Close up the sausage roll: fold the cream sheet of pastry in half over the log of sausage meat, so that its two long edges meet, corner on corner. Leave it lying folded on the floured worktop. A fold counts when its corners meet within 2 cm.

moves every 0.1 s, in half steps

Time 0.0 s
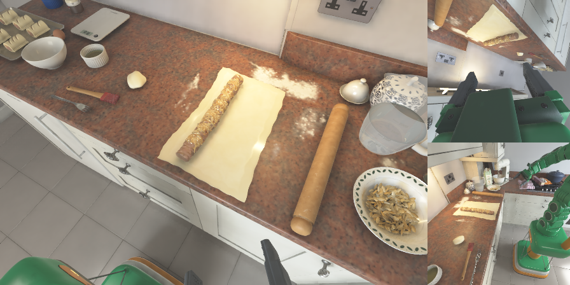C558 R502581257494553585412538470094e450513178

R500500500500500500496
R507502521496492499500
R519502551489478497493
R528504573484468495500
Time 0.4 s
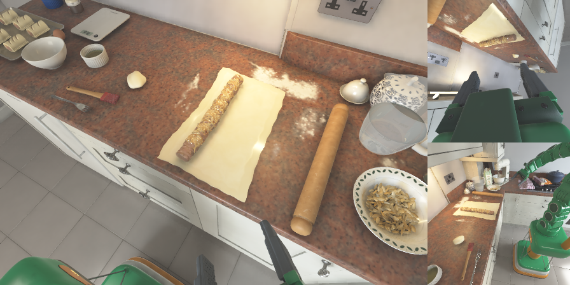C558 R504581264485558580417537458083e457511184

R532504584480466492500
R532508591480464490494
R535514598479460486500
R538516603477458482493
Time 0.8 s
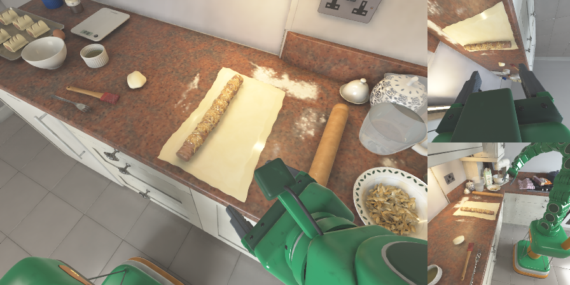C558 R512583283469572563436533431071e475507211

R535520606479454480500
R535522606479452475493
R535528600480452473500
R533530594484452470493
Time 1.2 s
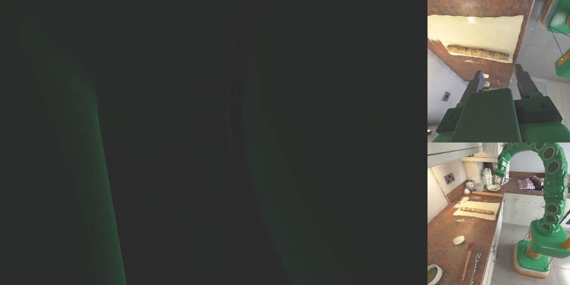C558 R520589305465586537472528408057e487508245

R528532585487452468500
R526534578491452467494
R525536570495454466500
R521536563498454463493
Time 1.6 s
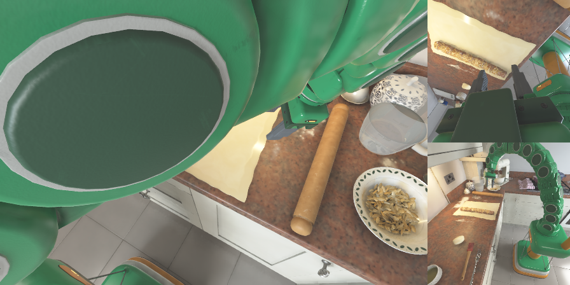C558 R526596321477595520513524404044e489513269

R518538555503454463500
R516542549504452463493
R514544542507452464500
R511544534511454465500
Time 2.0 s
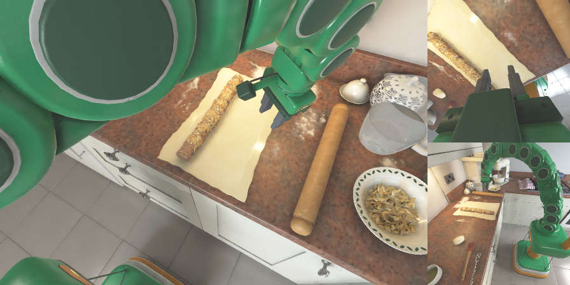C558 R529605331493598518548519414036e483516281

R511544528516454465500
R508546523518454467500
R506548519522452470500
R507550515524454471500
